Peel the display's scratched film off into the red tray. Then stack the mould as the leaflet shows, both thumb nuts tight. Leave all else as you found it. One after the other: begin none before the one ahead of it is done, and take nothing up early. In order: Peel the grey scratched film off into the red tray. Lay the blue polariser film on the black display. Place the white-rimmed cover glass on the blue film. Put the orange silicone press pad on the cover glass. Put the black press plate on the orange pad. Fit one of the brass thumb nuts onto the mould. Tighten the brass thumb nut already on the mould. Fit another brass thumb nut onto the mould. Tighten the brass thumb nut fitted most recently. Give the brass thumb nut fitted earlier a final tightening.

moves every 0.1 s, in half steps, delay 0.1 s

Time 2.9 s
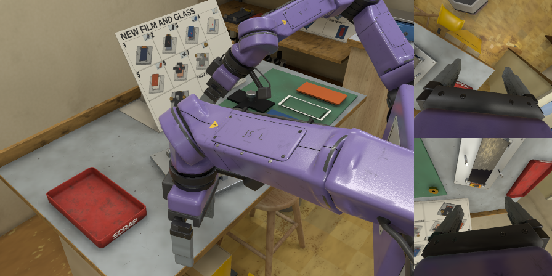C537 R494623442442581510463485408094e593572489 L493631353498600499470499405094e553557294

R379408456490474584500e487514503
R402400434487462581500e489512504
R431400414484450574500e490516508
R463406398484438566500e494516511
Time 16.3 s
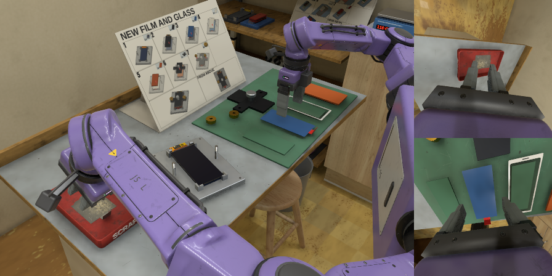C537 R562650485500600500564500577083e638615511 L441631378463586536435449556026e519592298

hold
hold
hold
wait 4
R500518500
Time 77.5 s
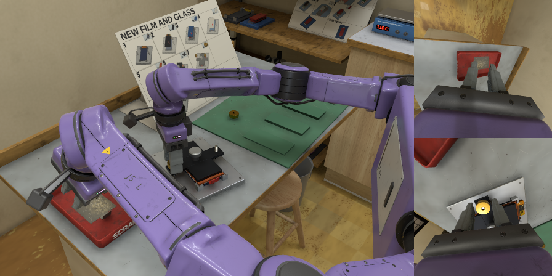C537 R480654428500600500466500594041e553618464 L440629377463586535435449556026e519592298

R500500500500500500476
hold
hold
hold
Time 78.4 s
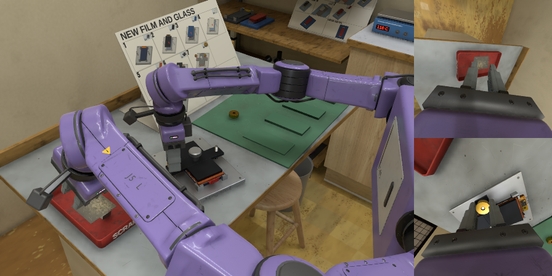C537 R481654428500600500488500599029e553616464 L440629377463586535435449556026e519592298

R502500498500634500500e503472505
R502500498500634500500e502470502
R502500498500634500500e503470503
R502500498500634500500e502470500
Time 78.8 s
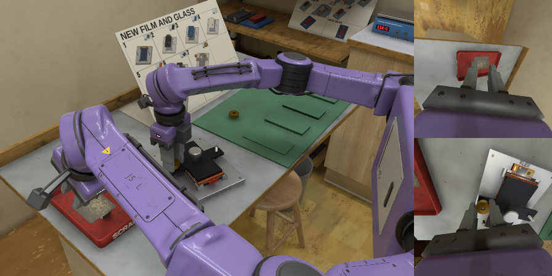C537 R481654427500600500561500579029e554611465 L440629377463586535435449556026e519592298

R502500498500634500500e504470501
R502500498500634500500e502470498
R500500498500634500500e503470497
R500500498500634500500e503470495
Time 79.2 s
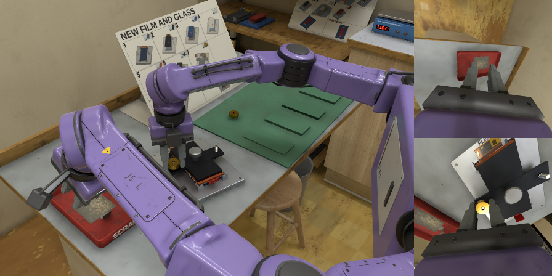C537 R482654426500600500599500511029e555606465 L440629377463586535435449556026e519592298

R500500498500634500500e504468493
R500500498500634500500e504468491
R500500498500634500500e504470491
R500500498500634500500e504470491
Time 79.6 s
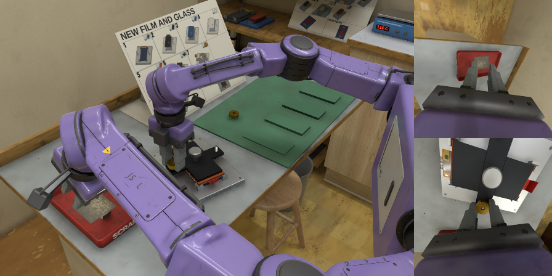C537 R481654426500600501577500436029e555601464 L440629377463586535435449556026e519592298

R500500498500636500500e504470489
R500500498500636500500e505470487
R500500498500634500500e505470487
R500500498500634500500e505470485
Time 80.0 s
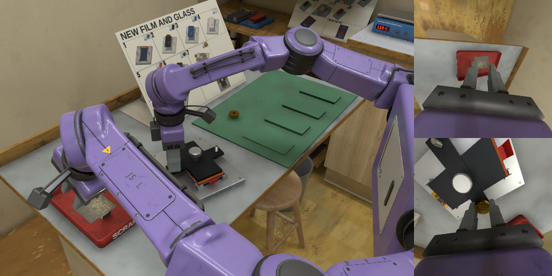C537 R480654425501600500506500400029e556596463 L440629377463586535435449556026e519592298

R500500500500634500500e506470483
R500500500500634500500e506472481
R500500500500634500500e507474479
R500500500500634500500e505474478
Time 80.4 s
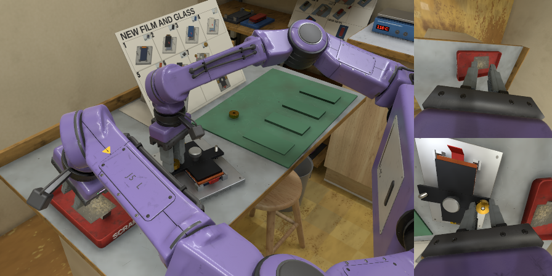C537 R479654426501600500433500426029e557591460 L440629377463586535435449556026e519592298

R500500500500634500500e505474477
R500500500502626500500e505476477
R500500500502590500500
hold
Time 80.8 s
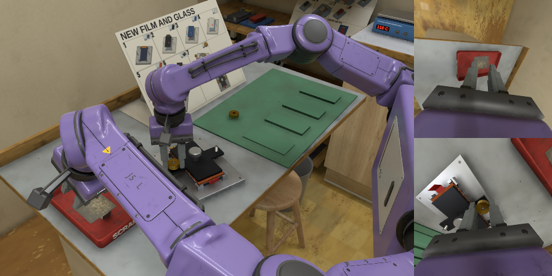C537 R479654427500600499400500496029e558586456 L440629377463586535435449556026e519592298

R500500500500516500500
hold
hold
hold
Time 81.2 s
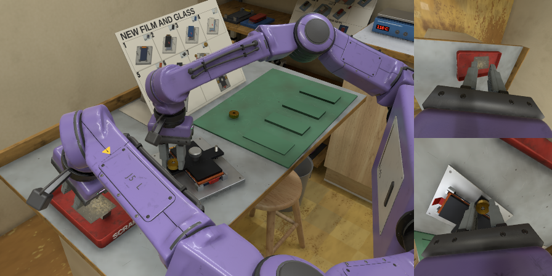C537 R479654427500600500401500517029e558585455 L440629377463586535435449556026e519592298

R500500500500500500514
R500500500500500500512
hold
hold
R500500500500476500500
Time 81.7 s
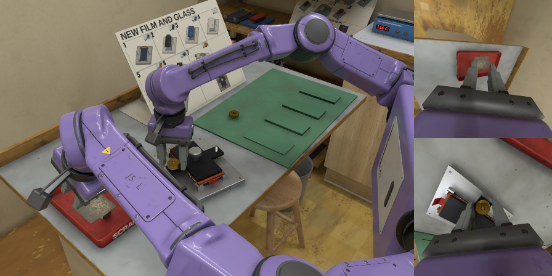C537 R479655427500600500401500517041e558585455 L440629377463586535435449556026e519592298

R500498500500434500500
R500498500500394500500e495520522
R500500500500374500500e495526525
R500502500500368500500e493530525
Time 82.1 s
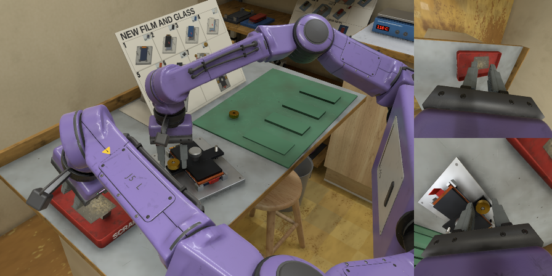C537 R479654427500600500401500485041e558587456 L440629377463586535435449556026e519592298

R500500500500366500500e493528521
R500500500500366500500e494528519
R502500500500366500500e494528517
R502500500500366500500e495530515
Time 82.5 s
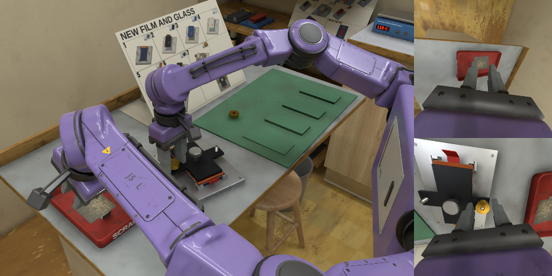C537 R479654426500600500441500419041e557591460 L440629377463586535435449556026e519592298

R502500500500366500500e495530515
R502500500500366500500e495530515
R502500500500366500500e493530513
R502500500500366500500e494530511
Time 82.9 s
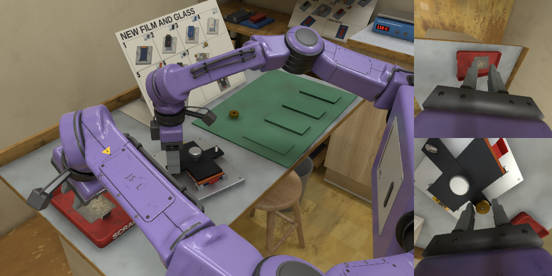C537 R480654425500600500518500402041e556597463 L440629377463586535435449556026e519592298

R500500500500366500500e494530507
R500500500500366500500e495530505
R498500500500366500500e495532503
R498500500500366500500e495532503
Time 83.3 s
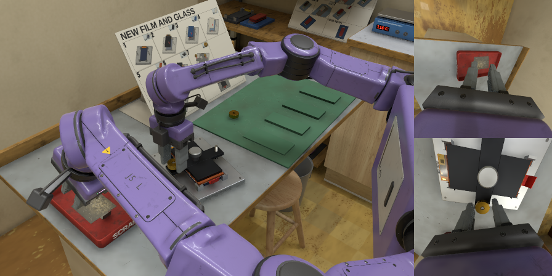C537 R481654425500600500583500445041e555602465 L440629377463586535435449556026e519592298

R500500500500366500500e495530503
R500500500500366500500e496530501
R502502500500366500500e498530502
R500500500500366502500e498530502
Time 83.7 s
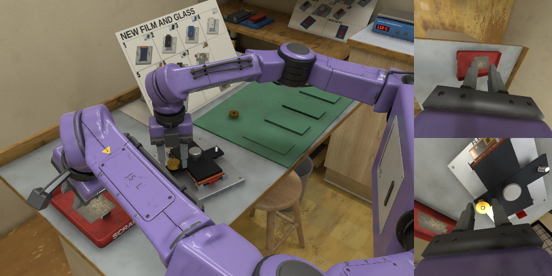C537 R482654426500600500598500522041e554607465 L440629377463586535435449556026e519592298

R500500500500366502500e494530499
R500500500500366500500e498530498
R502500500500366500500e495530495
R502500500500366500500e498528498
